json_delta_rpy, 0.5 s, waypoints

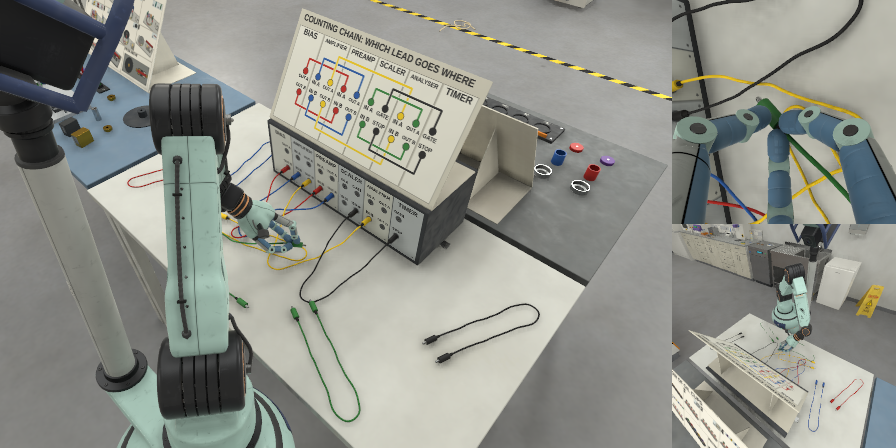R 360 232 72, 41 -49 -77, -48 60 -64, 9, tips 0 -21 147, 9 0 143, -8 -1 142. Base. Camera -130 -355 925, 52 46 -72, 66 -75 0

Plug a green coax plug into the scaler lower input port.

{"arm": {"position": {"x": 100.6, "y": -0.3, "z": 5.4}, "rotation": {"roll": 0.1, "pitch": 0.5, "yaw": 36.1}, "grip": 0.07, "thumb": {"thumb_x": 0.0, "thumb_y": 0.5, "thumb_z": -0.6}, "index": {"index_x": -16.9, "index_y": -3.1, "index_z": -10.0}, "middle": {"middle_x": 17.1, "middle_y": -4.1, "middle_z": -11.3}}}
